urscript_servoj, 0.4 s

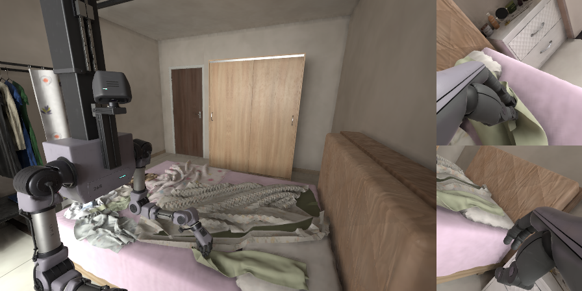R joints 3 7 99 56 -56 -54, 525 -160 627, 34 34 -88, 62 62 48, 39, tips 15 20 124, 23 74 125, 5 74 125, -13 74 122, -34 75 109. L joints -9 -4 104 12 -55 -24, 439 208 552, 10 -3 -99, -95 31 -10, 0, tips 14 -41 125, 21 -49 125, 5 -50 127, -11 -47 122, -28 -49 110. Torso joints 278. Base. Camera 817 -512 1380, -37 89 -25, 92 39 1
servoj([0.0477, 0.1155, 1.7340, 0.9795, -0.9825, -0.9508]) # right
rq_move(150) # right
set_thumb([0.015, 0.020, 0.124]) # right
set_index([0.023, 0.074, 0.125]) # right
set_middle([0.005, 0.074, 0.125]) # right
set_ring([-0.013, 0.074, 0.122]) # right
set_little([-0.034, 0.075, 0.109]) # right
servoj([-0.1604, -0.0762, 1.8174, 0.2026, -0.9536, -0.4124]) # left
rq_move(255) # left
set_thumb([0.014, -0.041, 0.125]) # left
set_index([0.021, -0.049, 0.125]) # left
set_middle([0.005, -0.050, 0.127]) # left
set_ring([-0.011, -0.047, 0.122]) # left
set_little([-0.028, -0.049, 0.110]) # left
set_torso([0.278])
set_base([0.000, 0.000, 0.0000])

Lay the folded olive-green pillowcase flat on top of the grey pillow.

set_index([0.022, 0.074, 0.125]) # right
set_ring([-0.013, 0.075, 0.122]) # right
servoj([-0.1900, -0.0782, 1.9102, 0.3512, -1.0536, -0.5686]) # left
set_thumb([0.020, -0.078, 0.106]) # left
set_index([0.019, -0.031, 0.117]) # left
set_middle([0.005, -0.037, 0.120]) # left
set_little([-0.029, -0.049, 0.110]) # left
